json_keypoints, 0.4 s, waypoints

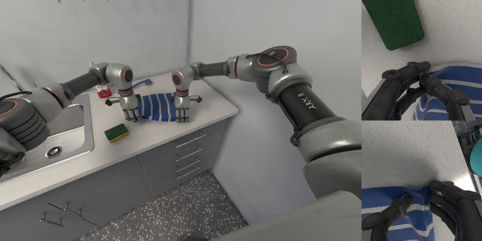R 665 -180 153, -1 1 -100, -97 23 1, 26, tips 0 -23 145, 23 21 147, 0 21 146, -23 21 147. L 685 62 188, 0 0 -100, 100 -4 0, 0, tips 0 7 145, 23 4 143, 0 -9 148, -23 4 144. Base. Camera 127 -22 683, 68 -19 -71, -27 -96 0
{"right": {"points": [665.7, -181.1, 272.9, 687.0, -185.4, 152.7, 642.2, -174.9, 153.2], "thumb": [0.0, -23.1, 144.6], "index": [23.0, 20.7, 146.8], "middle": [0.0, 20.6, 146.5], "ring": [-23.0, 20.8, 146.8]}, "left": {"points": [685.3, 61.7, 308.4, 694.9, 61.1, 188.3, 674.9, 62.0, 188.4], "thumb": [0.0, 6.6, 144.8], "index": [23.0, 4.3, 143.5], "middle": [0.0, -9.3, 148.5], "ring": [-23.0, 3.7, 143.9]}, "base": [0.0, 0.0, 0.000]}

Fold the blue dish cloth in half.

{"right": {"points": [671.6, -182.5, 268.8, 685.4, -185.1, 148.5, 653.7, -177.7, 149.1], "thumb": [0.0, -17.7, 145.0], "index": [23.0, 13.0, 146.7], "middle": [0.0, 12.7, 146.5], "ring": [-23.0, 12.9, 146.8]}, "left": {"points": [686.0, 61.7, 308.0, 695.4, 61.1, 188.0, 675.5, 61.9, 188.1], "thumb": [0.0, -5.8, 138.6], "index": [23.0, 5.1, 143.1], "middle": [0.0, 4.7, 142.9], "ring": [-23.0, 4.9, 143.3]}, "base": [0.0, -0.1, 0.000]}
